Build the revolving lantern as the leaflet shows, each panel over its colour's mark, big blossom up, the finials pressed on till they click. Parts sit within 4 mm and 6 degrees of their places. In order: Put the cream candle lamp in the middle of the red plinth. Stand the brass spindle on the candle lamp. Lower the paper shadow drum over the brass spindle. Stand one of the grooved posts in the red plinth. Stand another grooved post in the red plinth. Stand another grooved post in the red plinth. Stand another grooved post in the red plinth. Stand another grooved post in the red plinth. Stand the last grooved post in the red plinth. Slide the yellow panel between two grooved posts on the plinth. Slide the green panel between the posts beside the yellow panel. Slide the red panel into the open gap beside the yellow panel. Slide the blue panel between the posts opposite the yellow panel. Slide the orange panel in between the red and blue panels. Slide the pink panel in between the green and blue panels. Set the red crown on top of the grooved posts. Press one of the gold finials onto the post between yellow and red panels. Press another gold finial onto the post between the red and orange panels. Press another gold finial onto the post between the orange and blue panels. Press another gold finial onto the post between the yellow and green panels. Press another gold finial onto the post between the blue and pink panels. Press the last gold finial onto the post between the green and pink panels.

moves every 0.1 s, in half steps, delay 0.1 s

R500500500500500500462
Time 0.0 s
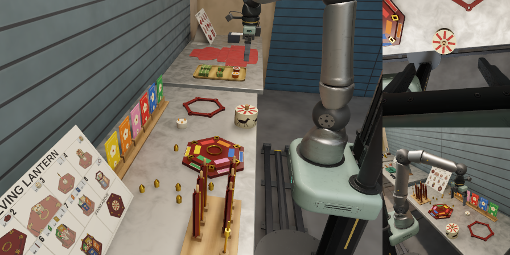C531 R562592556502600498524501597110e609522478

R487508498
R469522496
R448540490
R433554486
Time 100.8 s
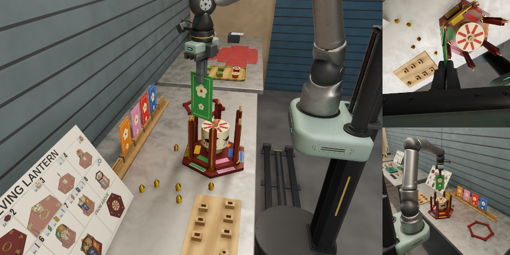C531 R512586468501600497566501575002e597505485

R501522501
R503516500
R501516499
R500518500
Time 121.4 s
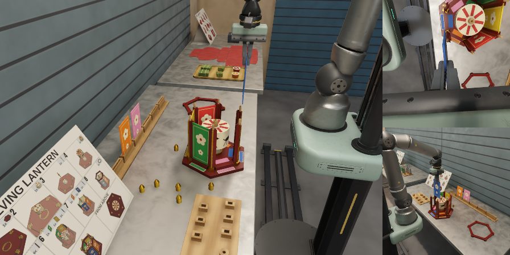C531 R549580490502600503402501520002e636497483

R501500501 B500529500
B500513501
hold
hold
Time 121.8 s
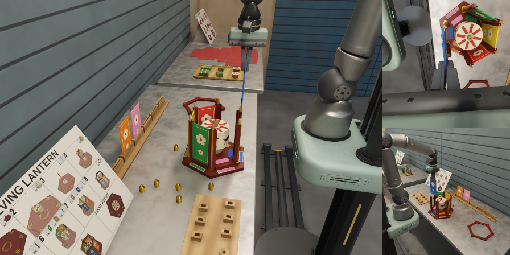C531 R546580479502600503402502520002e634497469

hold
hold
hold
R499514501
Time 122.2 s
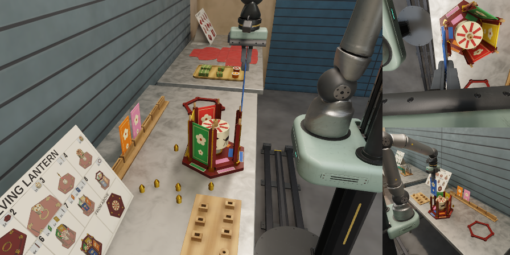C531 R547580480502600502402502520002e634497470

R496530501500502500500
R496542501
R500546500
R501534499
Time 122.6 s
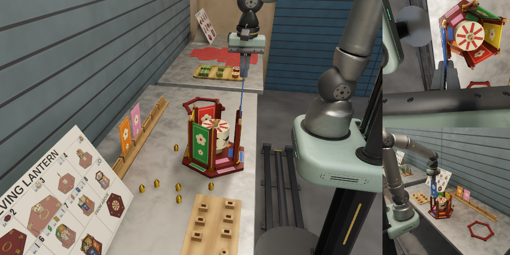C531 R546587480502600502402502520002e631497470

R500520500
R500514500
R500514500
R500516500
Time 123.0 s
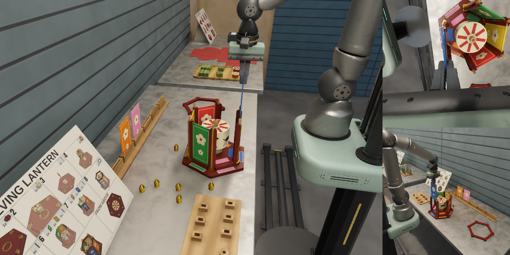C531 R546592480502600502402502520002e629497471

R500524500
R499536501
R500548500
R501558499
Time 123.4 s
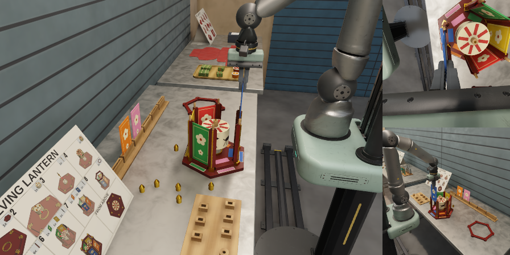C531 R546598480502600502402502520002e626497471

R500564497
R499564496
R500562497
R500554500
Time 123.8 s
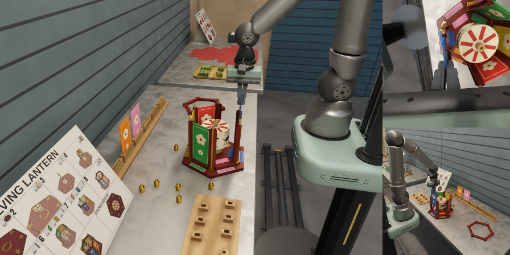C531 R546612480502600502402502520002e617497472

R500546503
R500540503
R500538500
R500534497
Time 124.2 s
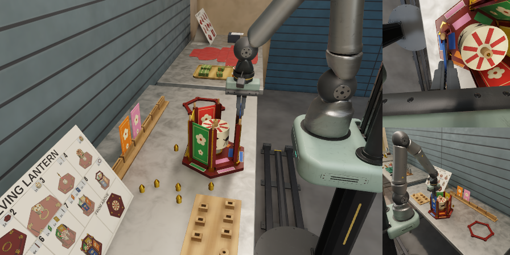C531 R546623480502600502402502520002e607498473

R500528497
R501524499
R500524500
R501524501
